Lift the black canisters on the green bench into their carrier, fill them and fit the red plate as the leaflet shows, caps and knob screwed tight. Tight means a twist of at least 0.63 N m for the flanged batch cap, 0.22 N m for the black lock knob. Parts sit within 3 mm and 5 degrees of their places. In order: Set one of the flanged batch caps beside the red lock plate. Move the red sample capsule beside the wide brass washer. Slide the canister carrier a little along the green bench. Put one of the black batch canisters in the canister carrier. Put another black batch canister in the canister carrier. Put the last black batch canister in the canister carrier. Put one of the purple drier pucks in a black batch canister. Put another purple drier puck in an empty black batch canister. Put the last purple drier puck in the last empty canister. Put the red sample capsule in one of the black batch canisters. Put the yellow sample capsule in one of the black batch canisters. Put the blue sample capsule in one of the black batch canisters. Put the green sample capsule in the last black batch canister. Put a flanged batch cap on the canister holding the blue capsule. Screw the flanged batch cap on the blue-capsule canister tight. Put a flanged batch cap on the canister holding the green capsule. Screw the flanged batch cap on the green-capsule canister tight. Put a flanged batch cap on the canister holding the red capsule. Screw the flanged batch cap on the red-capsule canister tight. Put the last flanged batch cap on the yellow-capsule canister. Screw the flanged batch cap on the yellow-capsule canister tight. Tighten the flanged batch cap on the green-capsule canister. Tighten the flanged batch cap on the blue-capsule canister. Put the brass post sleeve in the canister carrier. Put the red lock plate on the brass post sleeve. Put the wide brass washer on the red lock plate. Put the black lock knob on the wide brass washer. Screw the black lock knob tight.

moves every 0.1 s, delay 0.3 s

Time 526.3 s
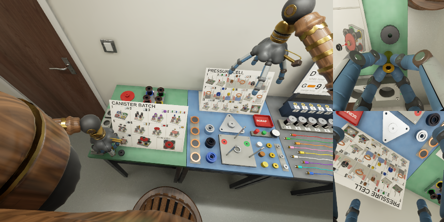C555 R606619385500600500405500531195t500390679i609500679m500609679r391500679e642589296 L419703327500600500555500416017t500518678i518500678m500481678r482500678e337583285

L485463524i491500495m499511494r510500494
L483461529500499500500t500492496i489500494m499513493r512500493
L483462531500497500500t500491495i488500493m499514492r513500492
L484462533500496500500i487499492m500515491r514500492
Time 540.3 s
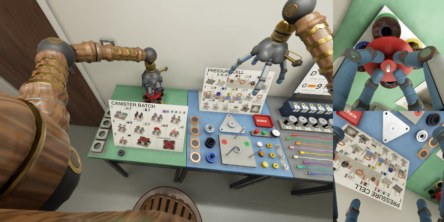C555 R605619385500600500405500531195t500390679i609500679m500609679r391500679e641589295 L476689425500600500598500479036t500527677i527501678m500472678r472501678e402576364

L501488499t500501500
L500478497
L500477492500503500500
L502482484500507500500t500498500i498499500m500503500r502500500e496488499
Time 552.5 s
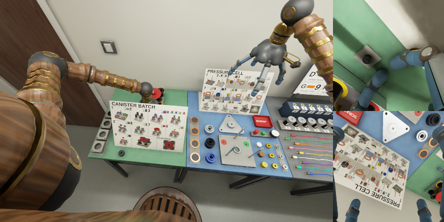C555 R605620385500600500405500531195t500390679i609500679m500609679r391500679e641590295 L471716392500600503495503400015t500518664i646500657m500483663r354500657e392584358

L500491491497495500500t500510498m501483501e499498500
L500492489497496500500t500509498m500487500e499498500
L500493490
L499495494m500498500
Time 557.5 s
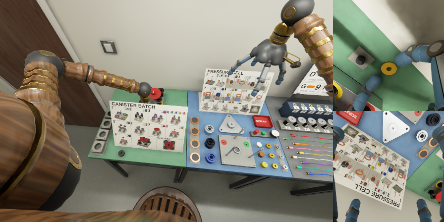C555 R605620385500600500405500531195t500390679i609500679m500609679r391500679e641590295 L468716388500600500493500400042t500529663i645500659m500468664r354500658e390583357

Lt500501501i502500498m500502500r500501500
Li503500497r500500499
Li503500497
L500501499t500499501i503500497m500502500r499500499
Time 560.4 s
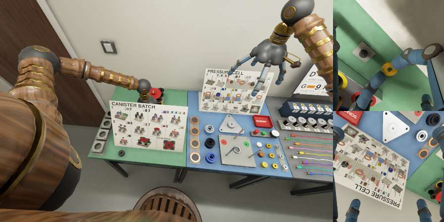C555 R605620385500600500405500531195t500390679i609500679m500609679r391500679e641590295 L469709388500600500493500400023t500521662i626500673m500479662r373500672e388579357

L506482506
L505481508
L503479511
L502477514
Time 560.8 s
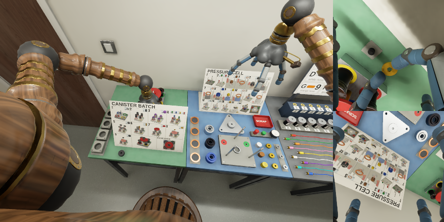C555 R605620385500600500405500531195t500390679i609500679m500609679r391500679e641590295 L472702390500600501493501400023t500521662i626500673m500479662r373500672e390574358

L501478515e506489504
L502478517e508489505
L502479519500501500500e508490505
L502480521500502500500
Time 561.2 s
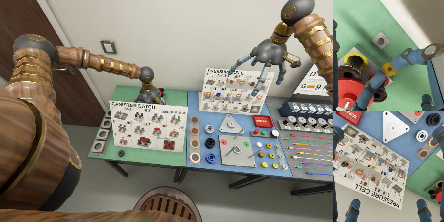C555 R605620385500600500405500531195t500390679i609500679m500609679r391500679e641590295 L473693396500600500493500400023t500521662i626500673m500479662r373500672e391569359

L503481524500502500500
L503485525500502500500
L503491524
L502496524e516504507
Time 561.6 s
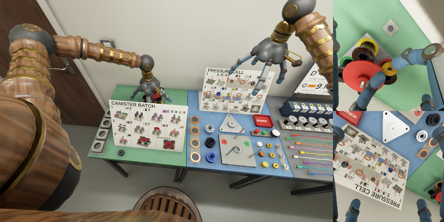C555 R605619385500600500405500531195t500390679i609500679m500609679r391500679e641589295 L474683406500600500491500400023t500521662i626500673m500479662r373500672e393563360

L503499524e517506508
L503500524e518507508
L502501521
L502498518
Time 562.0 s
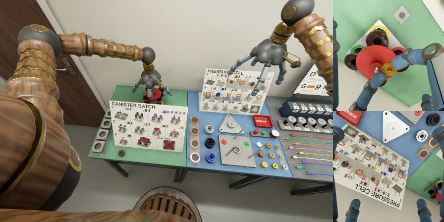C555 R605621385500600500405500531195t500390679i609500679m500609679r391500679e641590295 L476682417500600500490500401023t500521662i626500673m500479662r373500672e398566363

L501500509
hold
hold
hold
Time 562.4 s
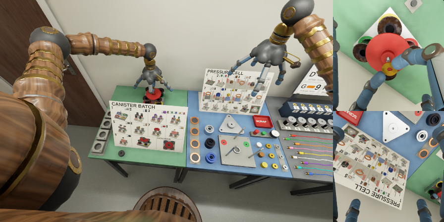C555 R605621384500600500405500531195t500390679i609500679m500609679r391500679e641590295 L476683425500600500490500401023t500521662i626500673m500479662r373500672e402568364

L501503498
L501508497
L501510498
L500508499
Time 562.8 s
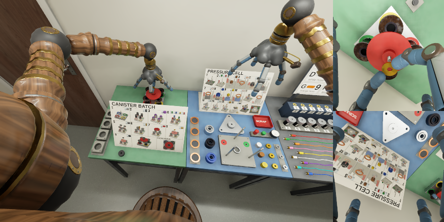C555 R605621385500600500405500531195t500390679i609500679m500609679r391500679e641590295 L477683425500600500490500401023t500521662i626500673m500479662r373500672e402568365

L500506498
L500505498
L500505499
L500505499
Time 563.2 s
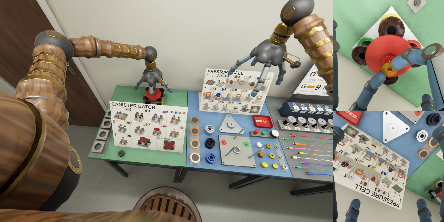C555 R605621385500600500405500531195t500390679i609500679m500609679r391500679e641590295 L477687425500600500490500401023t500521662i626500673m500479662r373500672e403571365

L500504499
L500504499
L500503499e506502502
L500502498
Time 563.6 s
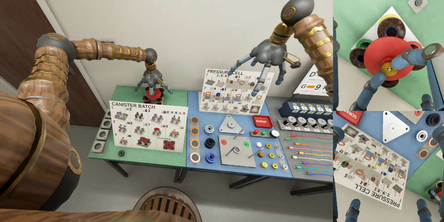C555 R605621385500600500405500531195t500390679i609500679m500609679r391500679e641590295 L477690425500600500490500401023t500521662i626500673m500479662r373500672e403573365

hold
hold
hold
Lt500498500i503500498m500503499
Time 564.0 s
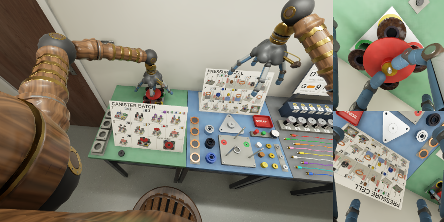C555 R605620385500600500405500531195t500390679i609500679m500609679r391500679e641590295 L477691425500600500490500401023t500521662i626500673m500478662r373500672e404573365

Lt500501500i501500500m500501500
L500500499m500499500
Lt500502500m500498500
Lt500504500i503500498m500496500r498500499
Lt500506500i511500493m500494500r490500493
Li512500491r488500491
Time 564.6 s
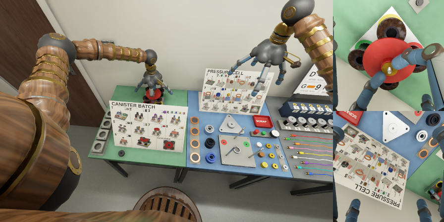C555 R605620385500600500405500531195t500390679i609500679m500609679r391500679e641590295 L477691425500600500490500401024t500522662i626500673m500478662r373500672e404573365

Li511500491r489500492
Li510500492r490500492
Li508500494r493500494
L500493498
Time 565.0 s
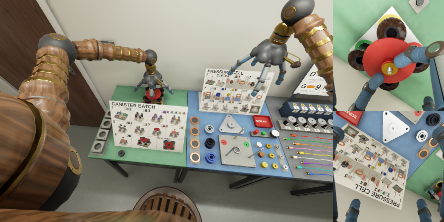C555 R605620385500600500405500531195t500390679i609500679m500609679r391500679e641590295 L477691425500600500490500401035t500528662i636500666m500473662r363500665e404573365

L500483498i502500498r498500498
L500475494t500506501m500494501r497500497
L499473489t500509506i502500498m500488508
Re498499503 L498474484t500511508i504500497r496500496e494483498
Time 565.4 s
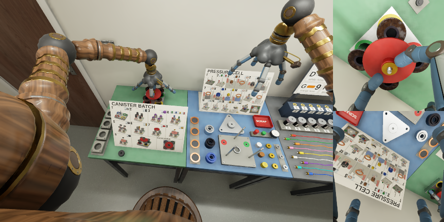C555 R605620384500600500405500531195t500390679i609500679m500609679r391500679e641590295 L477690424500600500490500401036t500528662i645500659m500472663r357500660e403571365

L498475482t500509509e494482498
L499481486t500503503i502500498m500498502
hold
hold
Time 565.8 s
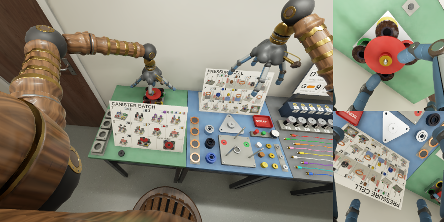C555 R605620384500600500405500531195t500390679i609500679m500609679r391500679e641590295 L476678420500600501490501401058t500538669i645500659m500461670r357500660e398562363

hold
L500499499
R500499498 Lt500503502i498500502m500497502r497500498
L500498498t500517508i490500508m500481508r506500504
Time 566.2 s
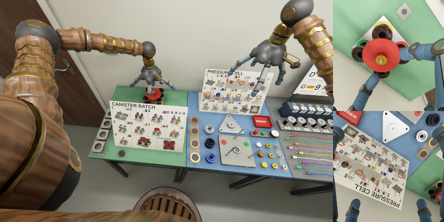C555 R605621385500600500405500531195t500390679i609500679m500609679r391500679e641590295 L476676417500600500490500401060t500540671i646500657m500460671r357500660e397562363

Lt500544512i477500516m500457512r520500513
Lt500558506i469500518m500441506r530500517
Lt500548499i474500513r526500514
Lt500525496m500471495
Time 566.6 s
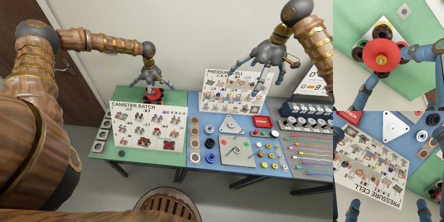C555 R605621385500600500405500531195t500390679i609500679m500609679r391500679e641590295 L476675417500600500490500401083t500551677i640500662m500449677r360500662e397562362

Lt500510498m500487497r507500503
Lt500506499
hold
L499499499t500496500i497500500m500502500r502500500
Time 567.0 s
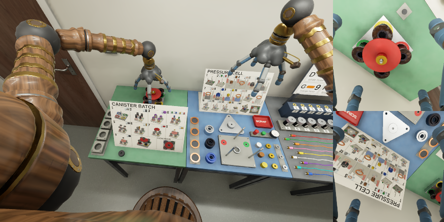C555 R605621385500600500405500531195t500390679i609500679m500609679r391500679e641590295 L476676417500600500490500401193t500607680i611500678m500394680r388500678e397562362

L486495500t500486500i492500500m500508500r507500500
L468490501i487500500m500512500r512500500
L454487499500499500500t500491499i488500500m500511499r511500499e473491485
L448488496500497500500t500495500i488500500m500511500r511500500e471488482
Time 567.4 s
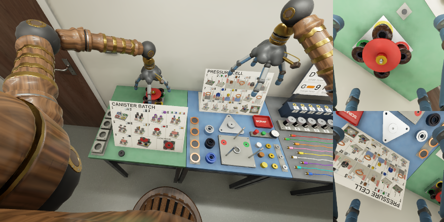C555 R605621385500600500405500531195t500390679i609500679m500609679r391500679e641590295 L475675417500600500490500401195t500608679i608500679m500392679r392500679e395561362

L446488494500495500500t500495500i488500500m500511500r511500500e470491480
L447489492500495500500t500495500i488500500m500512500r512500500e468494477
L447490488500494500500t500494500i488500500m500511500r511500500e469492475
L448493484499493500500t500493500i488500500m500512500r512500500e471493474
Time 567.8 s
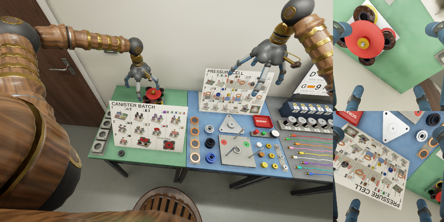C555 R605620384500600500405500531195t500390679i609500679m500609679r391500679e642590295 L455669417500600501493501400168t500594679i592500679m500407679r407500679e380554352

L449494479499493500500t500492500i488500500m500512500r512500500e471495472
L451495475500493501500t500491500i488500500m500512500r512500500e472493470
L454498471500492501500t500491500i488500500m500512500r512500500e474493469
L457501467499491500500t500491500i488500500m500512500r512500500e475494467
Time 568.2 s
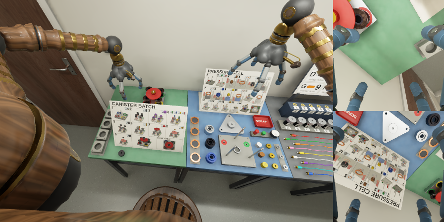C555 R605620385500600500405500531195t500390679i609500679m500609679r391500679e642590295 L431666412501600500503500400145t500586679i577500679m500422679r421500679e365550338

L459503462499491500500t500491500i488500500m500512500r512500500e476494465
L463505458500491500500t500490500i488500500m500512500r512500500e477495463
L469507455500491500500t500489500i488500500m500512500r512500500e479497463
L473510452499491501500t500488500i488500500m500512500r512500500e483498467
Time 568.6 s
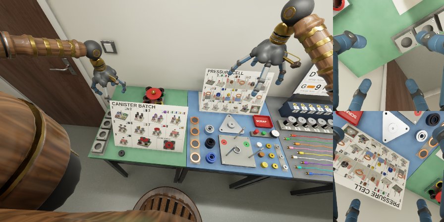C555 R605620385500600500405500531195t500390679i609500679m500609679r391500679e642590295 L410666399500600500516500401119t500575679i563500679m500436679r436500679e352547322

L480512451499491500500t500488500i488500500m500512500r512500500e484499466
L486514449499491500500t500488500i488500500m500512500r512500500e485501466
L492516448500491500500t500488500i488500500m500513500r513500500e488504469
L498518447500491500500t500488500i489500500m500512500r512500500e491507474
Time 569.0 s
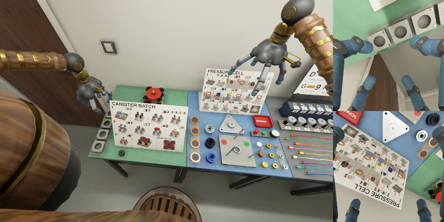C555 R606620385500600500405500531195t500390679i609500679m500609679r391500679e642590295 L397671379500600501529500404090t500561679i548500679m500451679r450500679e343545304

L506519448499491500500t500487500i495500500m500506500r506500500
L513520449499491500500t500487500i496500500m500504500r505500500
L521521453500492500500t500499499i497500499m500503499r503500499
L528521457500492500500t500498498i492500497m500508497r508500497
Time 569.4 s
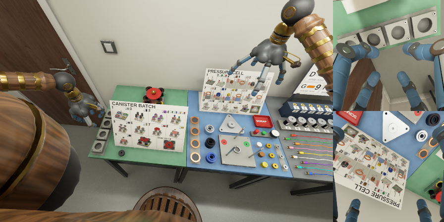C555 R606620385500600500405500531195t500390679i609500679m500609679r391500679e642590296 L394678356500600501542500409060t500545679i535500679m500465679r465500679e338547290

L535520462499493500500t500495500i499500500m500501500r501500500e498537499
L539520466499493501500t500496500i498500499m500502499r503500499e501542507
L544519472500494501500t500496499i496500498m500504498r505500498e504547513
L547518478500495500500t500498501i503500501m500498501r498500501e508550518
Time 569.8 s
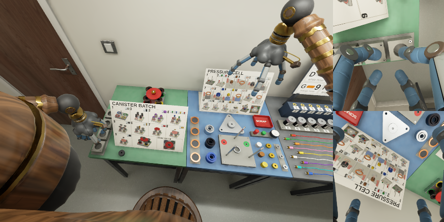C555 R606620385500600500405500531195t500390679i609500679m500609679r391500679e642590296 L404688337500600500554500416048t500538678i529500677m500471678r470500678e335561284

L545515484499495500500t500498500i500500501m500501500r500499500
L539511489500496500500t500497499i497500499m500503499r503500499
L524506494t500500501i503500501m500497501r497500501
L508502497t500501501
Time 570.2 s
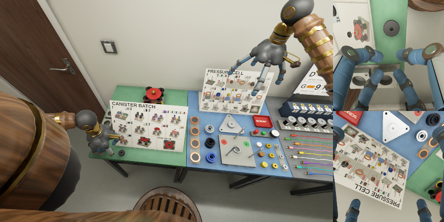C555 R606620385500600500405500531195t500390679i609500679m500609679r391500679e642590296 L423697325500600500561500421042t500533679i529500677m500471678r471500678e338583290

hold
hold
L501512499
L503525499499500500500
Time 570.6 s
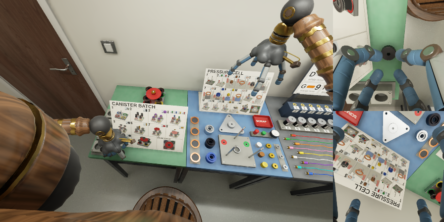C555 R605620385500600500405500531195t500390679i609500679m500609679r391500679e641590296 L431699323500600500563500423044t500532679i531500679m500469678r469500678e340589292

L503527499e507518507
L501522499
L500513499
hold
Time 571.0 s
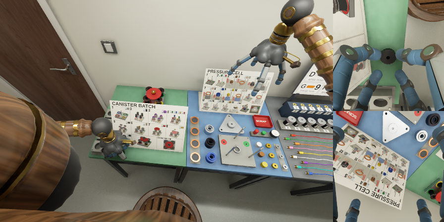C555 R606620385500600500405500531195t500390679i609500679m500609679r391500679e642590296 L432707324500600499563500423045t500532679i532500679m500468679r468500679e342595293

hold
Lt500497500i497500500m500503500r503500500
Lt500491500i492500500m500508500r508500500
Lt500498499i497500499m500502499r503500499
